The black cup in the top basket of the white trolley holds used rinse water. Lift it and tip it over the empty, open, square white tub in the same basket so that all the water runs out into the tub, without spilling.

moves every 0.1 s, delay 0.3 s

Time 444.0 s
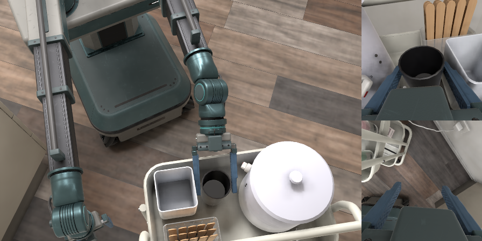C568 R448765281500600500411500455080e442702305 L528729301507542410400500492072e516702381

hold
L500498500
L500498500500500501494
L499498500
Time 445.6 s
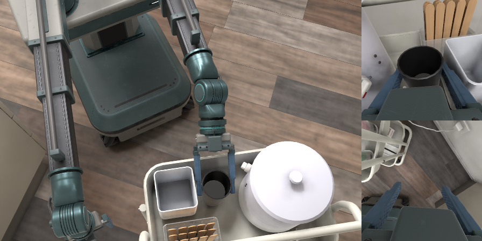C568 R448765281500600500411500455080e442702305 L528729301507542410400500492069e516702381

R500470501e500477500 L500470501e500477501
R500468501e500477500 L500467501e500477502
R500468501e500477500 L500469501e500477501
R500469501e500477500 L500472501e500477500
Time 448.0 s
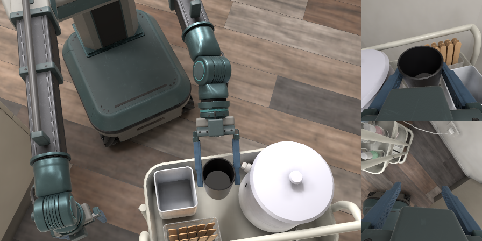C568 R448739281500600500411500455080e442676305 L526702300508540409401510496069e514676381

L496496500500503490500
L496496500500504490500
L495497499501504489500
L495498499501503488500
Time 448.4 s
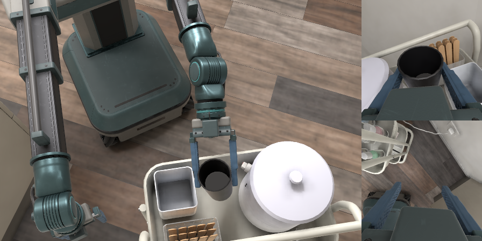C568 R448739281500600500411500455080e442676305 L525701299509539408403524500069e512676380

L495498500501503488500
L495498500501503489500
L495498499501503489500
L495498499501503488500
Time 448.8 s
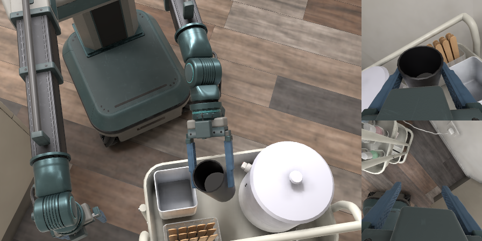C568 R448739281500600500411500455080e442676305 L523701298511539408408539505069e509676380

L495498500502503488500
L495498500502503488500
L496498500502503488500
L497499500502502489500
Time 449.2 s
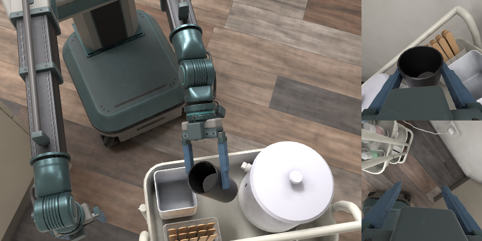C568 R448739281500600500411500455080e442676305 L521701298514539409416554510069e506676379

L497500500503502489500
L497501500503502490500
L498501501503502490500
L498500501503502491500
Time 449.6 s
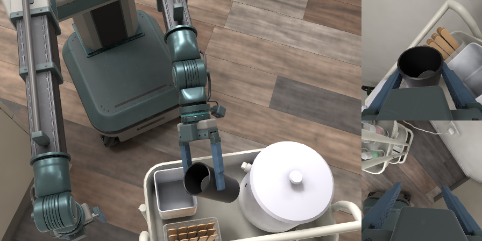C568 R448739281500600500411500455080e442676305 L520701297516539409426565515069e504676379

L498500501503501491500
L499500501503501492500
L499500501503502493500
L498500501502502494500
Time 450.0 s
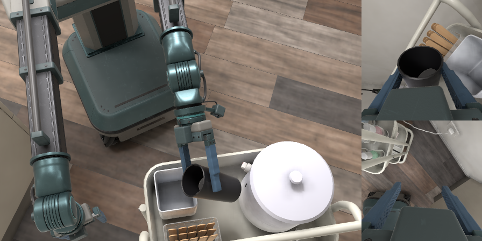C568 R448739281500600500411500455080e442676305 L518702297520541411437575521069e501676377

L498499501502501494500
L499499502502501495500
L499499502501501496500
L500498501501501497500
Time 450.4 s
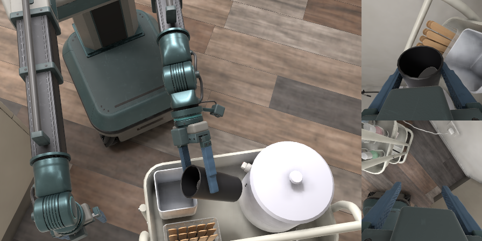C568 R448739281500600500411500455080e442676305 L518703297522542412445580525069e500676377

L500498501
hold
hold
hold
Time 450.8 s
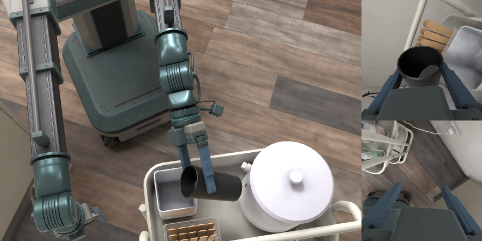C568 R448739281500600500411500455080e442676305 L517703297523543413450582527069e499676376

hold
L500498501500500499500
L499498501501500498500
L499498501501501497500
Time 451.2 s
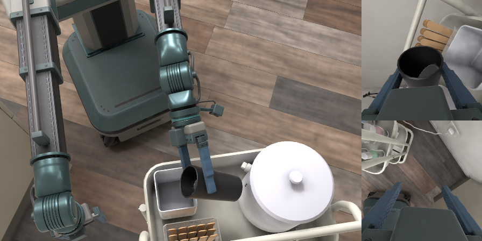C568 R448739281500600500411500455080e442676305 L518703297523543413450582527069e499676377

L500498501501501497500
L500499501501501497500
L499499501502501496500
L499499502501501496500
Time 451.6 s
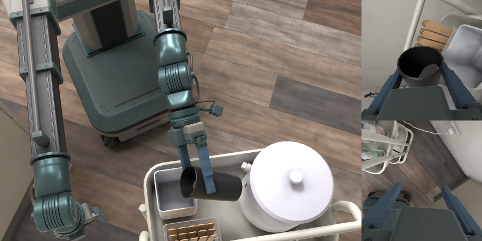C568 R448739281500600500411500455080e442676305 L517704297524543413452583528069e499676376

L499498502501501496500
L499498501501501496500
L500499501501501496500
L500499501501501496500
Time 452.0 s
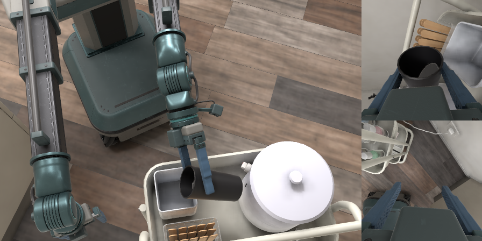C568 R448739281500600500411500455080e442676305 L517704297525544414457585531069e498676376

L499498501501501497500
L499498501501501497500
L499499501501501497500
L499499501501501497500
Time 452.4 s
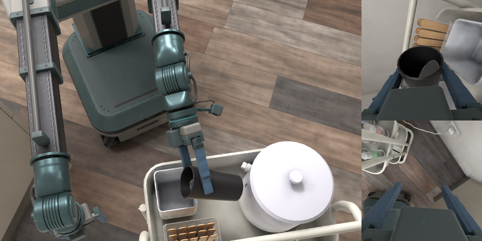C568 R448739281500600500411500455080e442676305 L517704297526544414463587533069e497676376

L499498501501501497500
L500498501501501497500
L500498501501500497500
L499498501501500497500
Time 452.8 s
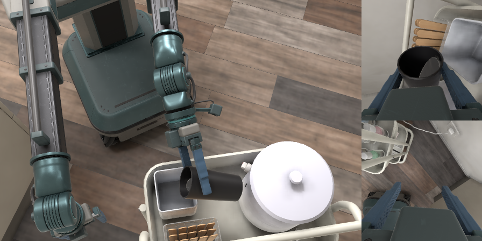C568 R448739281500600500411500455080e442676305 L517704297526545414467587535069e497676376

L499498501501501497500
L500498501501501498500
L500498501501501498500
L499498501501501497500
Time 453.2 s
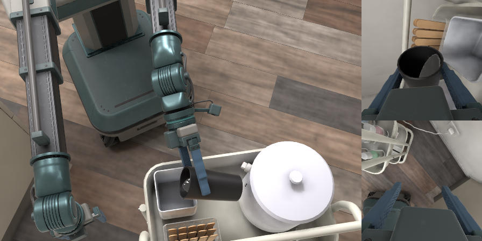C568 R448739281500600500411500455080e442676305 L516705297528545415471588537069e496676375

L499498501501501497500
L499498501501501497500
L500498501501501497500
L500498500501501497500
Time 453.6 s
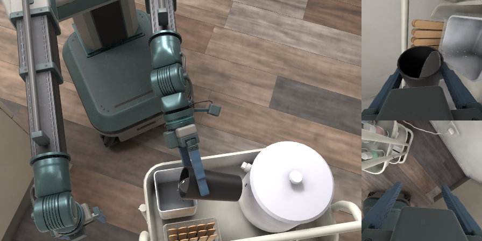C568 R448739281500600500411500455080e442676305 L516705297528545415474589539069e495676375

L499498500
L499498501501501498500
L499498502501501497500
L500498501501501497500
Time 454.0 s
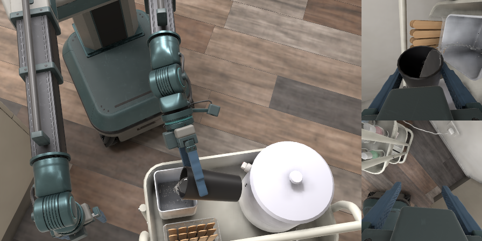C568 R448739281500600500411500455080e442676305 L516705297528545415478589540069e495676375

L499498501
L499498501501501498500
L499497501501501497500
L500497501501501497500
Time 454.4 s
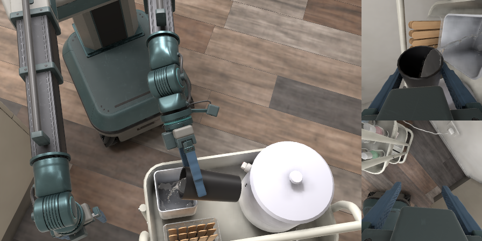C568 R448739281500600500411500455080e442676305 L516705297529545416481589541069e495676375

hold
L499498501501501498500
L499498501501501497500
hold
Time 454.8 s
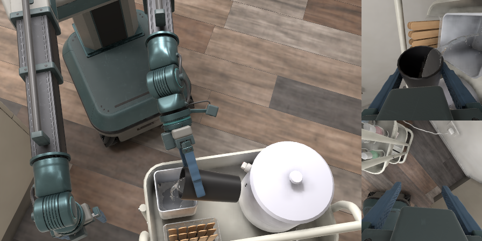C568 R448739281500600500411500455080e442676305 L515705297529545416485589543069e494676375

L500498501501501498500
L499498501501501498500
L499498500501501498500
L499497500500501498500
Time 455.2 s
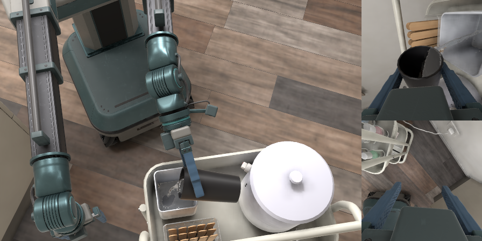C568 R448739281500600500411500455080e442676305 L515705297530545416488589544069e494676374

L500497501500501498500
L499498501501500498500
L499498501501500498500
L499498501501501498500
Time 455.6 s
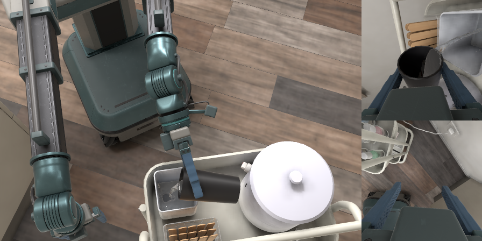C568 R448739281500600500411500455080e442676305 L515705296530545416491589545069e494676374

L500498501501501498500
L500498501501501498500
L500498501501501498500
L499497501500501498500
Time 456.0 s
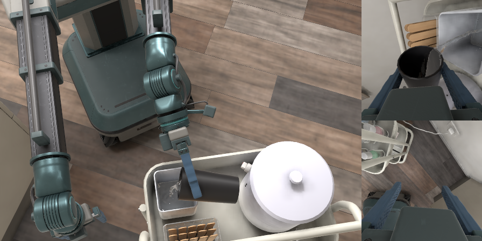C568 R448739281500600500411500455080e442676305 L514705296530545416495589546069e493676374

L499497501500501498500
L499498501501501498500
L500498501501501498500
R500498501
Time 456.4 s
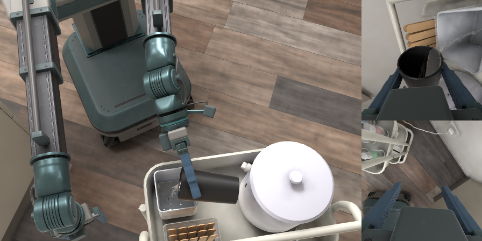C568 R448739281500600500411500455080e442676305 L514705296531545416498588547069e493676374

L500498501500500498500
L499498501501501498500
L499498501501501498500
hold
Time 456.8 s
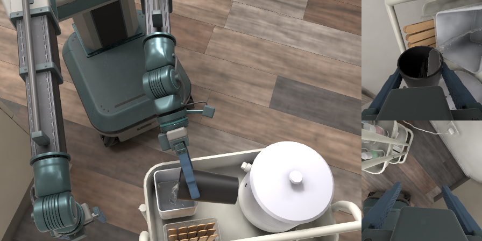C568 R448739281500600500411500455080e442676305 L514705296531545416500588548069e493676374

L499498501500500499500
L499498501500501499500
L500498501
L501498501500500500500
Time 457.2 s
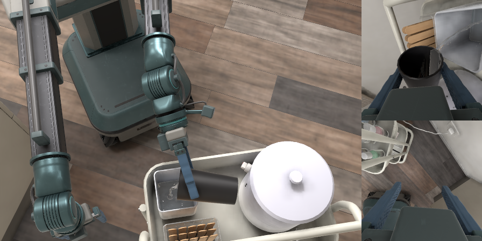C568 R448739281500600500411500455080e442676305 L514705296531545416503587548069e492676374

hold
hold
hold
hold
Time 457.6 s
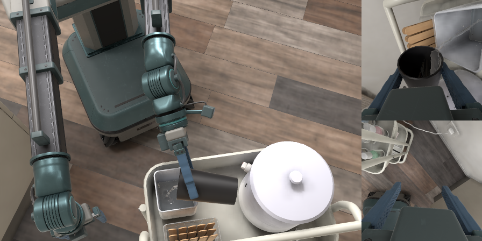C568 R448739281500600500411500455080e442676305 L514705296531545416504587549069e492676374

hold
hold
hold
hold
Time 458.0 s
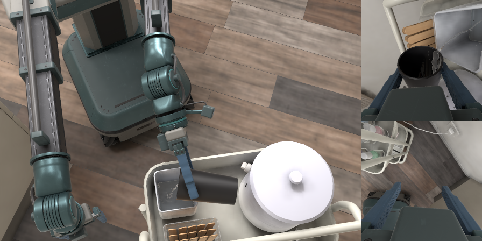C568 R448739281500600500411500455080e442676305 L514705296531545416504587549069e492676374

hold
hold
L500498501500500499500
L499498501501501498500
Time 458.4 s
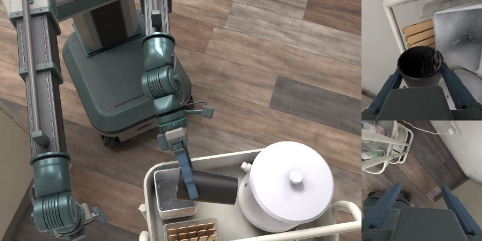C568 R448739281500600500411500455080e442676305 L514705296531545416504587549069e492676374

L498498500501502497500
L498497500501502496500
L498497500502503494500
L497497501502503493500
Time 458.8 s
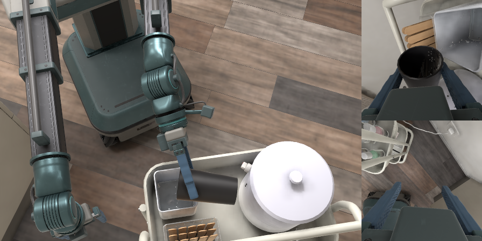C568 R448739281500600500411500455080e442676305 L513705296531545416506587549069e492676374

L497497501503504492500
L496497500503504491500
L496497500503505490500
L495497500503505490500
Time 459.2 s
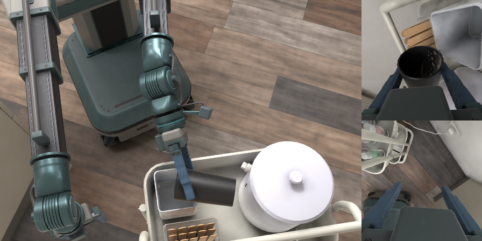C568 R448739281500600500411500455080e442676305 L512704296532545416515585551069e491676374

L496497501503505490500
L496498501503505490500
L496498501503505491500
L496498501503505491500
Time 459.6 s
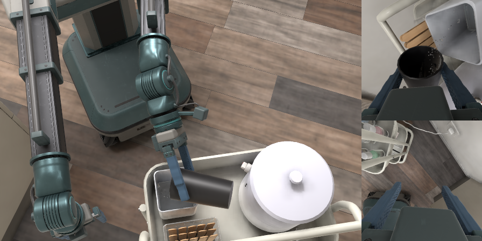C568 R448739281500600500411500455080e442676305 L511704296532544416531579553069e489676373

L497498501503504492500
L497498501503504492500
L498497501502503493500
L498497502502503495500
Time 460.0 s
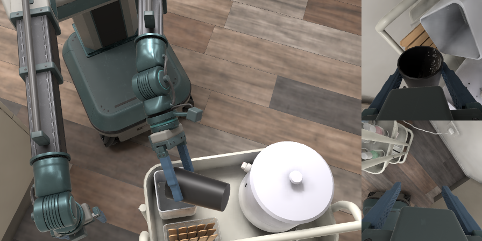C568 R448739281500600500411500455080e442676305 L509704295532544416544572554069e488676373

L499498502501502497500
L499498501501501498500
hold
hold
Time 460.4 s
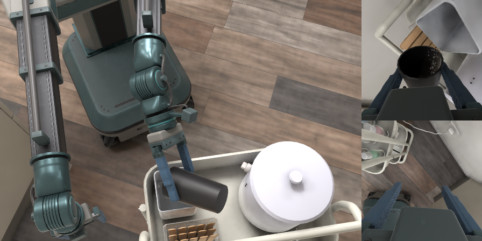C568 R448739281500600500411500455080e442676305 L508704296532544416553565554069e487676373

hold
hold
hold
hold
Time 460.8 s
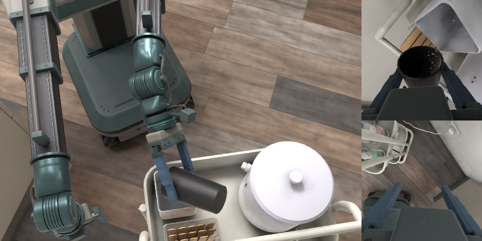C568 R448739281500600500411500455080e442676305 L508704296532544416555564554069e487676373

hold
hold
hold
hold
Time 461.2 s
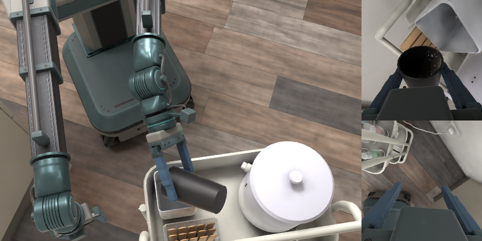C568 R448739281500600500411500455080e442676305 L508704296532544416555564554069e487676373

hold
hold
hold
hold
